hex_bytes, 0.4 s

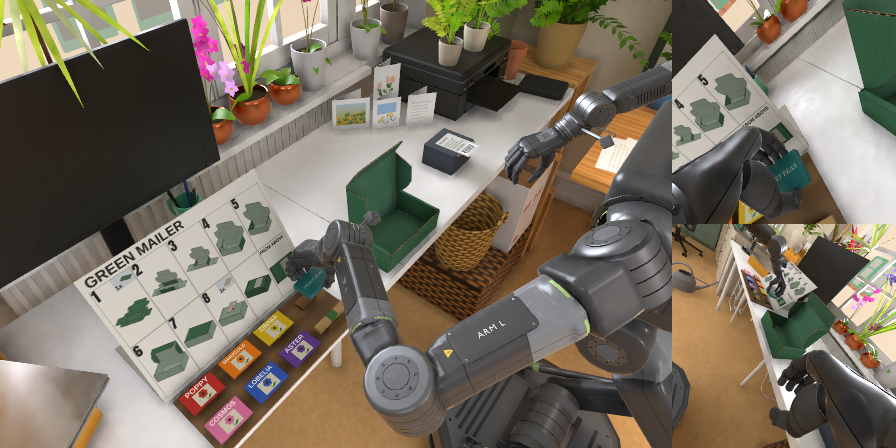R 467 732 922, -17 99 -3, -97 -17 -16, 31, tips 15 24 124, 21 70 126, 4 70 125, -13 71 122, -28 72 109. L -60 789 654, 0 100 0, 76 0 -65, 48, tips 16 -15 124, 21 -77 125, 4 -77 125, -12 -77 122, -27 -75 109. Base. Camera 1609, -1 69 72, 100 2 0

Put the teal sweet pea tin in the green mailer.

800800800800800800AC6800800800800800800800800800800800800800800800B45A797417FD80580CA9D8008008007F680480380080C7FF7F980D7F7800800800800800800
